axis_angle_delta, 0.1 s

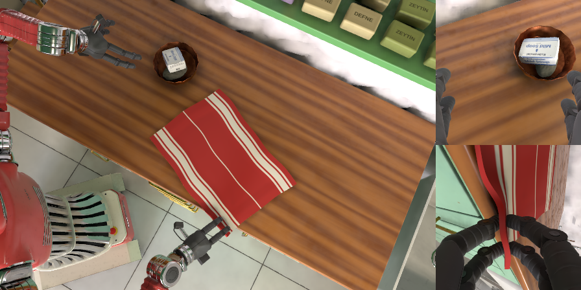R 717 -218 21, 79 30 -53, 50 19 85, 0, tips 18 -12 149, 18 3 147, -18 5 148, -18 -10 147. L 578 396 171, 60 22 -77, 34 -94 0, 126, tips 19 74 147, 18 -74 147, -18 -74 147, -18 74 146. Camera 698 -246 1159, 7 24 -97, 96 -29 0

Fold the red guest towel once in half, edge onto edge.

right position: 0.2 0.2 0.3; rotation: 0.65 -0.72 -0.26 0.5; thumb: 0.1 4.1 -2.8; index: 0.0 -4.6 -4.1; middle: 0.0 -4.8 -4.2; ring: 0.0 4.7 -3.8
left position: 0.0 0.0 0.0; thumb: 0.0 0.0 0.0; index: 0.0 0.0 0.0; middle: 0.0 0.0 0.0; ring: 0.0 0.0 0.0
